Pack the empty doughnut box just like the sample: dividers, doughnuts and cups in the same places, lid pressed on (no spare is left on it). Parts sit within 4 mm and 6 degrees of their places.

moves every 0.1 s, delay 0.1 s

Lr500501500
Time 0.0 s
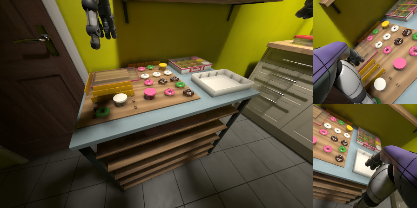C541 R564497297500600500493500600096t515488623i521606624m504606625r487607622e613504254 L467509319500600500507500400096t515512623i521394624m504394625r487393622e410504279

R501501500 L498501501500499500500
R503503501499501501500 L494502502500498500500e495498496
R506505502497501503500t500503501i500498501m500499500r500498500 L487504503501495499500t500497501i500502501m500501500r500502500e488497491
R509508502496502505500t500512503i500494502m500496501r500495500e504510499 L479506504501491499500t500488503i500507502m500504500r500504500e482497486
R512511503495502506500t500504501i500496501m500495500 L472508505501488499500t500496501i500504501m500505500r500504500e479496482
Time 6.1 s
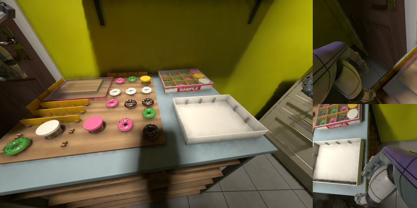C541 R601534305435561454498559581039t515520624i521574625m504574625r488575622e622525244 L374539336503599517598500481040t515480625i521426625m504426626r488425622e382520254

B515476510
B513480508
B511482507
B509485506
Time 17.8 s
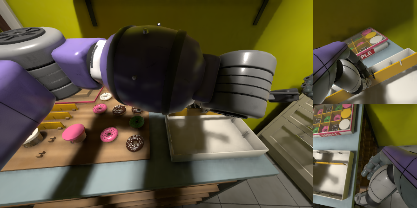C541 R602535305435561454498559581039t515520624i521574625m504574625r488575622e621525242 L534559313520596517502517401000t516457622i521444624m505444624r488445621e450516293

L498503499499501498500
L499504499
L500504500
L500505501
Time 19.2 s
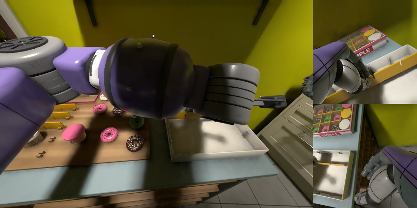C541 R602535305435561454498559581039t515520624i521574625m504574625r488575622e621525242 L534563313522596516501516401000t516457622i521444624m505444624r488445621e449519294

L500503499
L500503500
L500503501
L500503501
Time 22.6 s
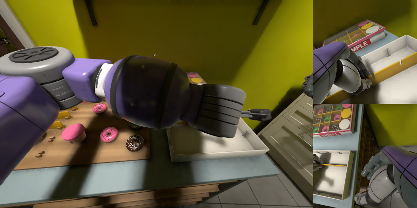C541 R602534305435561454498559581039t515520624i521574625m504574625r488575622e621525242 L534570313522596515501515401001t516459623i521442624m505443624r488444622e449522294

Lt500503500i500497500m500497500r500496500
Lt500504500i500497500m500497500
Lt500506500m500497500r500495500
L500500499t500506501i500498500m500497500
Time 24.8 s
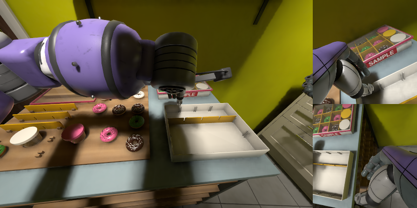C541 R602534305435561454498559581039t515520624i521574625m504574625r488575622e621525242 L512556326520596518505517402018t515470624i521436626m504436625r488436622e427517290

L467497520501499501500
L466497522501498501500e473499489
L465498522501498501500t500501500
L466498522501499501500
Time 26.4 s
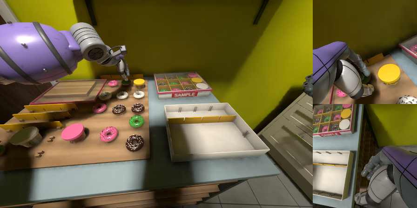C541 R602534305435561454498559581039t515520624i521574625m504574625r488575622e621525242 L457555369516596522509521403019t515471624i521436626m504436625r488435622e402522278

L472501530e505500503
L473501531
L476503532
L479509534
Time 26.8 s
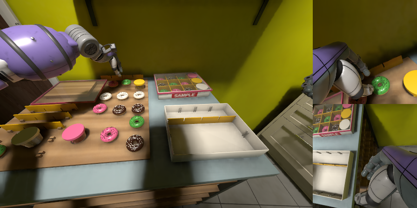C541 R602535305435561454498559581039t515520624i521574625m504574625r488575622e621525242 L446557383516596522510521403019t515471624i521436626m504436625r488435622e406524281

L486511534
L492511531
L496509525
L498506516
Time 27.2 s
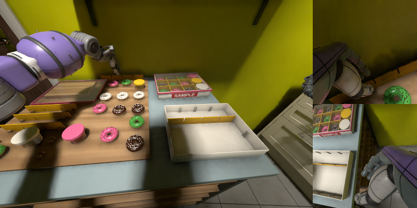C541 R602534305435561454498559581039t515520624i521574625m504574625r488575622e621525242 L441561395516596522510521403019t515471624i521436626m504436625r488435622e418527288

L499504508
L500501503
hold
hold
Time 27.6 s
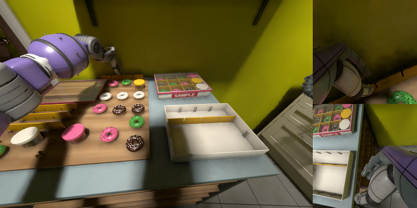C541 R602534305435561454498559581039t515520624i521574625m504574625r488575622e621525242 L441562398516596523510521403019t515471624i521436626m504436625r488435622e421528290

hold
L499501500
L499502500500501500500t500499500r500501500
L498504500500502499500
L498504500500503498500
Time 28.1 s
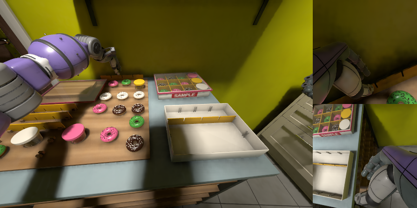C541 R602534305435561454498559581039t515520624i521574625m504574625r488575622e621525242 L441562398516596523509521403019t515470624i521436626m504436625r488436622e421528290

L497505501499503498500i500501500m500501500
L497506501499504498500
L498506500t500499500r500501500
L499505500500502499500
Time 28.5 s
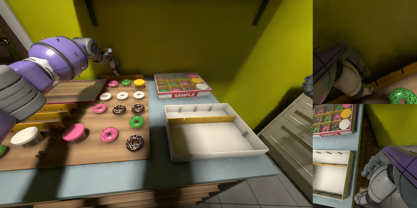C541 R602534305435561454498559581039t515520624i521574625m504574625r488575622e621525242 L440565398520596521505520402018t515470624i521437626m504437625r488436622e422530290

L499505500i500501500m500501500
L500506500
L500506500
L500506500t500499500r500501500
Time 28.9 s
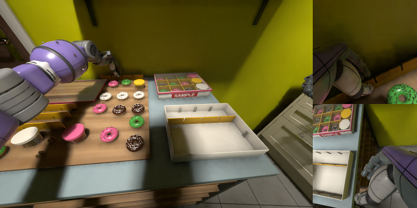C541 R602534305435561454498559581039t515520624i521574625m504574625r488575622e621525242 L439567398521596521504520402016t515469624i521438626m504438625r488437622e422531290

L500506500
L500505500
L500503500
hold
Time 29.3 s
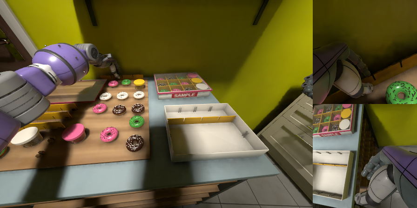C541 R602534305435561454498559581039t515520624i521574625m504574625r488575622e621525242 L439569398521596521504520402015t516468624i521438626m504438625r488438621e422532290

hold
L500501500t499497500i500504500m500503500r500503500
L500501501t500497499i500503499m500501500r500506500
Lt500490497i500506498m501503499r500506500
Lt500496500i500505500m500504500r500503500
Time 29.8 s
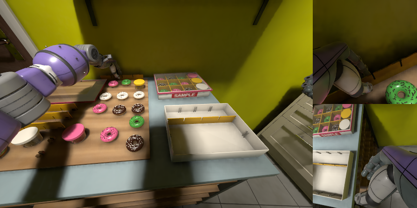C541 R602534305435561454498559581039t515520624i521574625m504574625r488575622e621525242 L439570398521596521504520402010t515465624i521441625m504440625r488442622e423533290

Lt500499501i500503501m500504500r500505500
Lt500501502i500503501m500504501r500505500
Lt500497501i500505500m500505500
Lt500497500m500505500r500501500
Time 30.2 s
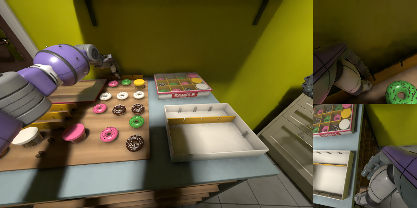C541 R602534305435561454498559581039t515520624i521574625m504574625r488575622e621525242 L439570398521596521504520402003t515463625i521446626m504445626r487448622e423532290

Lt500494498i500504498m500501499r500502499
Lt501487494i499507496m500501498r500503499
Lt502480491i499510495m501503497
Li499511495r501503499
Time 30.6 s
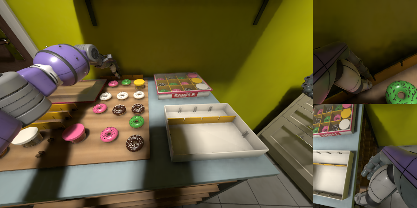C541 R602534305435561454498559581039t515520624i521574625m504574625r488575622e621525242 L439570398521596521504520402000t515461624i521447625m504447624r487449622e423533290

Li499512495r501503499
Lt501483493
hold
L500496500
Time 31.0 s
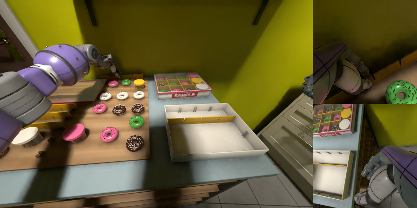C541 R602534305435561454498559581039t515520624i521574625m504574625r488575622e621525242 L439570398521596521504520402000t516460624i521447625m505447624r488449622e423533290

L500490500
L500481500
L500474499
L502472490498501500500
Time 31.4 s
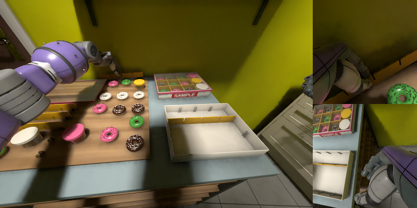C541 R602534305435561454498559581039t515520624i521574625m504574625r488575622e621525242 L439564398521596521504520402000t516460624i521447625m505447624r488450622e423529290

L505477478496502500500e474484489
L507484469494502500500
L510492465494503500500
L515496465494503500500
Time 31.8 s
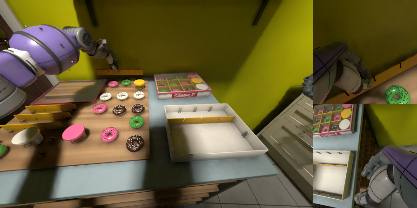C541 R602535305435561454498559581039t515520624i521574625m504574625r488575622e621525242 L442556388521597515502515401000t516459623i521447625m505447624r488449622e411525285

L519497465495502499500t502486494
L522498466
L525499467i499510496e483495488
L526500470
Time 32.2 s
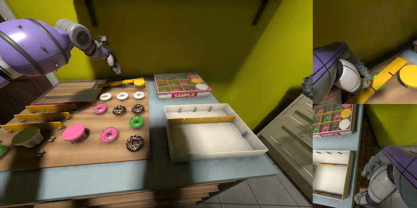C541 R602535305435561454498559581039t515520624i521574625m504574625r488575622e621525242 L450555374522597510500510401000t515456622i521448625m505448623r488452621e402523279

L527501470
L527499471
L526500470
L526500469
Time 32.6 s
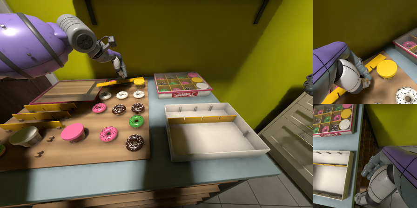C541 R602533304435561454498558581039t515520624i521574625m504574625r488575622e621525242 L461553361522597510500510401000t515456622i521448625m505448623r488452621e399521276

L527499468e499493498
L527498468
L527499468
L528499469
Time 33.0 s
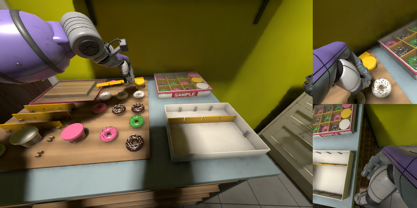C541 R602533304435561454498559581039t515520624i521574625m504574625r488575622e621525242 L472553347522597510500510401000t515456622i521448625m505448623r488452621e399519276

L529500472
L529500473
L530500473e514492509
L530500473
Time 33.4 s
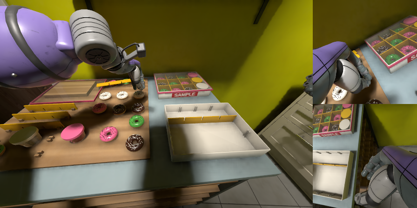C541 R602533304435561454498559581039t515520624i521574625m504574625r488575622e621525242 L485552335522597510500510401000t515456622i521448625m505448623r488452621e404516279

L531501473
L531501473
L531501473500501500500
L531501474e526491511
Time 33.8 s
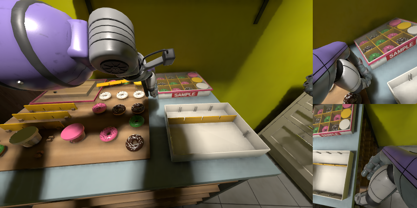C541 R602533304435561454498559581039t515520624i521574625m504574625r488575622e621525242 L498553323522597510500510401000t515456622i521448625m505448623r488452621e413514284

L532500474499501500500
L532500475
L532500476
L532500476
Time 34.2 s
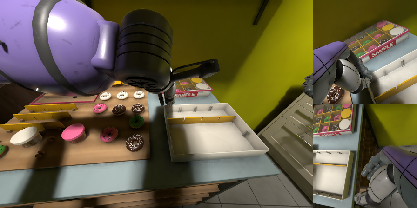C541 R602534305435561454498559581039t515520624i521574625m504574625r488575622e621525242 L511554313522597509498509400000t515456622i521448625m505448623r488452621e426511289

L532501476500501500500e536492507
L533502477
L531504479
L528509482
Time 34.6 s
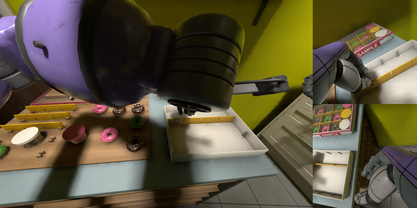C541 R602535305435561454498559581039t515520624i521574625m504574625r488575622e621525242 L525555303522597509498510400000t515456622i521448625m505448623r488452621e442510292

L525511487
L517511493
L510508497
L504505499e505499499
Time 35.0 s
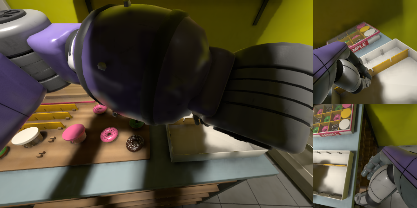C541 R601535305435561454498559581039t515520624i521574625m504574625r488575622e621525242 L534559298522597509498509400000t515456622i521448625m505448623r488452621e451512293

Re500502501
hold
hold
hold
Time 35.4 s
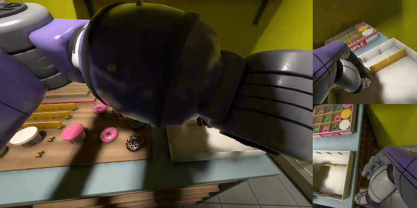C541 R602534305435561454498559581039t515520624i521574625m504574625r488575622e621525242 L535559298522597509498509400000t515456622i521448625m505448623r488452621e452510292

hold
L496499502t502490497i499508497m500501500r500499500
L491497503t502489495i499509496m500502499
L483494507t502493497i499506497m499500500r500498500
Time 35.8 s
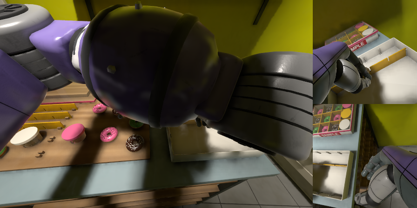C541 R602534305435561454498559581039t515520624i521574625m504574625r488575622e621525242 L533559298522597509498509400000t515456623i521448625m505448624r488451621e449510292

L476492510500499501500t501501500i500500499m499497501r499494501
L469490512t501507502i500495501m500494502r499491501
L465490513500498500500t500508502i500495501
L463491515t500508501i500495500m500495500r500494500
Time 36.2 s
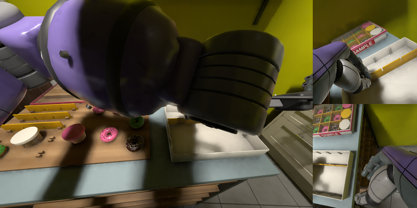C541 R602534305435561454498559581039t515520624i521574625m504574625r488575622e621525242 L522555303522597509499510400000t515460623i521445625m504444625r487444621e436509291

L464492516501499501500t500504501m500498500r500498500
L464493517501499501500t500503500i500497500m500497500r500497500e463500488
L464494518500499501500t500503500i500497500
L464495519500499501500t500502500r500498500
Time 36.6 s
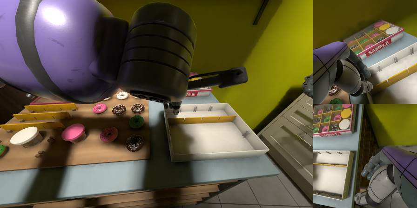C541 R602534305435561454498559581039t515520624i521574625m504574625r488575622e621525242 L507552309521597510500510401011t515466624i521440625m504440625r487440622e419510286

L464495521t500502500m500498500r500498500
L464498521501499501500m500499500e467505483
L465499521i500499500m500499500
L464499521
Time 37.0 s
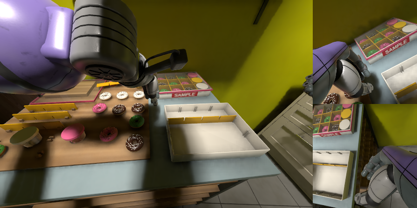C541 R602534305435561454498559581039t515520624i521574625m504574625r488575622e621525242 L492551318520597511501511401015t515468624i521439625m504438625r487438622e405513279

L464499521500499500500t500501500i500499500m500499500r500499500
L465499521
L465499521501499501500t500501500i500499500m500499500e479504482
L465499521m500499500
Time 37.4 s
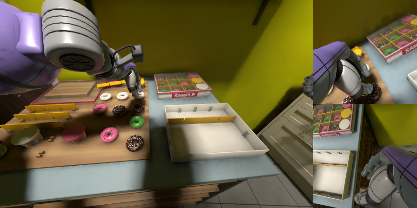C541 R602535305435561454498559581039t515520624i521574625m504574625r488575622e621525242 L477551327519597511502511401017t515469624i521438625m504437625r487437622e395517271

L465498521t500501500i500499500m500499500r500499500
L465499520i500499500m500499500
L466498520501499500500t500502500i500499500m500499500r500499500
L466498520i500499500
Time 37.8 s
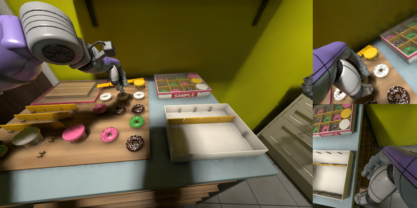C541 R602535305435561454498559581039t515520624i521574625m504574625r488575622e621525242 L461550336519597512503512401019t514470624i521436625m504436625r487436622e389520265

L465499520500499501500i500499500m500499500r500499500
L465500520500499501500
L465500521501499501500t501501500i500499500m500499500r500498500e493500491
L466500520m500499500
